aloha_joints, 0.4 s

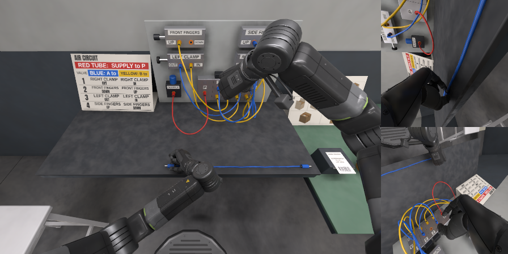R joints 76 37 -54 113 62 -95 -51, 498 -155 313, 67 -39 -63, 0 85 -53, 11, tips 15 29 124, 15 65 126, 6 44 74, -10 40 66, -22 39 60. L joints 17 -1 -56 94 -46 -105 27, 395 76 12, 5 71 -70, -100 1 -6, 1, tips 13 -34 124, 16 -58 126, 6 -44 72, -10 -40 64, -21 -39 57. Torso joints 379. Base. Head 0 48. Camera 71 -2 619, 67 0 -74, 0 -100 0
[0.302, -0.018, -0.973, 1.633, -0.809, -1.833, 0.464, 0.01, 0.013, -0.034, 0.124, 0.016, -0.058, 0.126, 0.006, -0.044, 0.072, -0.010, -0.040, 0.064, -0.021, -0.039, 0.057, 1.320, 0.642, -0.950, 1.969, 1.084, -1.661, -0.892, 0.11, 0.015, 0.029, 0.124, 0.015, 0.065, 0.126, 0.006, 0.044, 0.074, -0.010, 0.040, 0.066, -0.022, 0.039, 0.060, 0.379, 0.000, 0.000, 0.000, 0.000, 0.838]

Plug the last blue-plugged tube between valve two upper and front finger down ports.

[0.288, 0.089, -0.930, 1.769, -0.762, -1.840, 0.406, 0.00, 0.016, -0.054, 0.116, 0.020, -0.037, 0.117, 0.006, -0.044, 0.067, -0.010, -0.040, 0.059, -0.020, -0.039, 0.055, 1.172, 0.670, -0.946, 2.056, 0.912, -1.537, -0.667, 0.11, 0.015, 0.029, 0.124, 0.016, 0.065, 0.125, 0.006, 0.044, 0.074, -0.010, 0.040, 0.065, -0.022, 0.039, 0.060, 0.379, 0.000, 0.000, 0.000, -0.001, 0.837]
